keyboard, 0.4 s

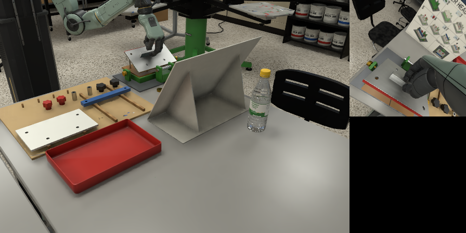R -102 471 1386, -23 93 28, 61 36 -70, 6, tips 20 47 148, 30 71 150, 9 72 149, -13 48 73. Base. Camera 1502, 1 51 86, 100 -1 0

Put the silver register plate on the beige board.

> a3 r11 w2 k6 l5 x6 ring 0 1 -3
